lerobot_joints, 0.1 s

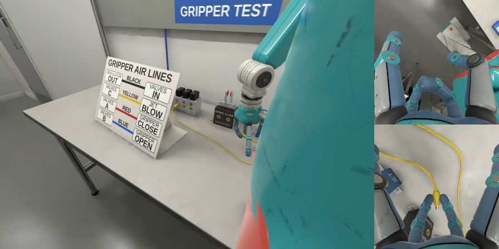R joints 33 96 -95 118 54 -41 31, 174 -531 76, -8 -13 -99, 94 32 -12, 96, tips 0 -95 109, 95 0 109, 0 15 127, -16 0 127. L joints 113 32 -58 73 -69 115 -16, 415 47 605, 0 0 -100, 0 -100 0, 50, tips 0 32 123, 73 0 123, 0 -32 123, 17 0 79. Torso joints 661. Base. Head -57 35. Camera 123 -74 411, 44 -69 -58, -84 -54 0
{"right_j1.pos": 32.9, "right_j2.pos": 96.2, "right_j3.pos": -94.6, "right_j4.pos": 118.1, "right_j5.pos": 54.2, "right_j6.pos": -41.0, "right_j7.pos": 30.5, "right_grip.pos": 76, "right_thumb_x.pos": 0.0, "right_thumb_y.pos": -94.7, "right_thumb_z.pos": 108.8, "right_index_x.pos": 95.0, "right_index_y.pos": 0.0, "right_index_z.pos": 109.1, "right_middle_x.pos": 0.0, "right_middle_y.pos": 15.1, "right_middle_z.pos": 127.0, "right_ring_x.pos": -15.5, "right_ring_y.pos": 0.0, "right_ring_z.pos": 127.1, "left_j1.pos": 112.9, "left_j2.pos": 31.7, "left_j3.pos": -57.9, "left_j4.pos": 72.9, "left_j5.pos": -69.0, "left_j6.pos": 114.7, "left_j7.pos": -16.2, "left_grip.pos": 40, "left_thumb_x.pos": 0.0, "left_thumb_y.pos": 31.6, "left_thumb_z.pos": 123.1, "left_index_x.pos": 72.8, "left_index_y.pos": 0.0, "left_index_z.pos": 123.1, "left_middle_x.pos": 0.0, "left_middle_y.pos": -31.6, "left_middle_z.pos": 123.3, "left_ring_x.pos": 17.1, "left_ring_y.pos": 0.0, "left_ring_z.pos": 79.4, "t1.pos": 660.5, "forward.pos": 0.0, "left.pos": 0.0, "turn_left.pos": 0.0, "pan.pos": -57.2, "tilt.pos": 35.4}

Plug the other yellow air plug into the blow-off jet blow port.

{"right_j1.pos": 33.0, "right_j2.pos": 95.3, "right_j3.pos": -93.9, "right_j4.pos": 117.6, "right_j5.pos": 56.7, "right_j6.pos": -45.1, "right_j7.pos": 35.8, "right_grip.pos": 65, "right_thumb_x.pos": 0.0, "right_thumb_y.pos": -95.5, "right_thumb_z.pos": 108.1, "right_index_x.pos": 95.0, "right_index_y.pos": 0.0, "right_index_z.pos": 109.7, "right_middle_x.pos": 0.0, "right_middle_y.pos": 8.0, "right_middle_z.pos": 124.4, "right_ring_x.pos": -8.1, "right_ring_y.pos": 0.0, "right_ring_z.pos": 124.4, "left_j1.pos": 112.9, "left_j2.pos": 31.7, "left_j3.pos": -57.9, "left_j4.pos": 72.9, "left_j5.pos": -69.0, "left_j6.pos": 114.7, "left_j7.pos": -16.2, "left_grip.pos": 39, "left_thumb_x.pos": 0.0, "left_thumb_y.pos": 31.8, "left_thumb_z.pos": 123.0, "left_index_x.pos": 72.8, "left_index_y.pos": 0.0, "left_index_z.pos": 123.1, "left_middle_x.pos": 0.0, "left_middle_y.pos": -31.3, "left_middle_z.pos": 123.3, "left_ring_x.pos": 17.0, "left_ring_y.pos": 0.0, "left_ring_z.pos": 79.4, "t1.pos": 660.5, "forward.pos": 0.0, "left.pos": 0.0, "turn_left.pos": 0.0, "pan.pos": -57.2, "tilt.pos": 35.4}
